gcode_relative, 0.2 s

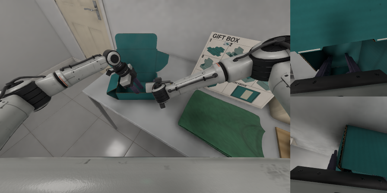R 589 -72 36, 83 -3 -56, -2 100 -8, 13. L 522 26 19, 0 -46 -89, 100 0 1, 54. Base. Head 0 54. Camera 141 0 489, 59 0 -81, 0 -100 0

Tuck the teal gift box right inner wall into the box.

T1 G91 G1 X0.2 Y-0.4 Z-5.0 A0.0 B0.0 C0.0 S12.7
